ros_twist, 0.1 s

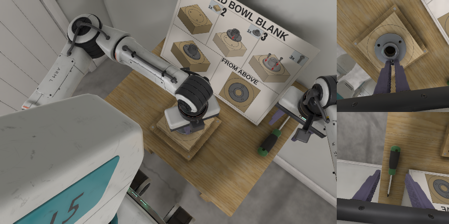R 546 -188 907, 0 0 -100, 0 100 0, 64. L 380 20 881, 0 0 -100, 87 -50 0, 10. Base. Camera 196 -101 1641, 23 25 -94, 65 -76 -5

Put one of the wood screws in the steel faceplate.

right_twist: {linear: {x: 0.000, y: 0.000, z: 0.000}, angular: {x: 0.00, y: 0.00, z: 0.00}}
right_gripper: {position: 0.064}
left_twist: {linear: {x: 0.003, y: 0.000, z: -0.007}, angular: {x: 0.00, y: 0.00, z: 0.00}}
left_gripper: {position: 0.000}
cmd_vel: {linear: {x: 0.000, y: 0.000}, angular: {z: 0.00}}
